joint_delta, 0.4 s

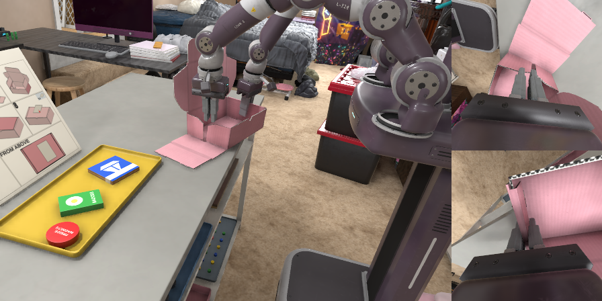R joints -8 39 22 91 -7 22 32, 491 -141 842, 9 -3 -100, 31 95 0, 13. L joints -6 42 24 64 10 52 -91, 547 106 904, -4 -14 -99, 100 -1 -4, 11. Torso joints 697. Base. Camera 287 980 1283, 20 -86 -47, -96 -27 10

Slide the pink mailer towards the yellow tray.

R504509492491530520468487 L525486503515541512525503 B500500500
